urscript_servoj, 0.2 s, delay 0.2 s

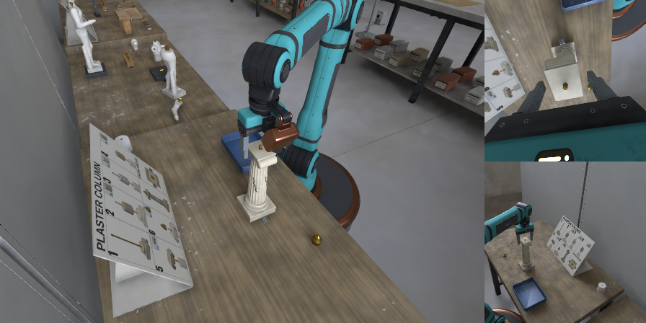R joints -12 -17 111 0 86 -58, 470 91 245, 0 0 -100, -94 33 0, 81. Camera 913 439 717, -54 -50 -68, -69 72 2
servoj([-0.2177, -0.2988, 1.9378, 0.0029, 1.5023, -1.0190])
rq_move(68)

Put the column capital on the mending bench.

servoj([-0.2201, -0.2986, 1.9474, 0.0031, 1.4921, -1.0167])
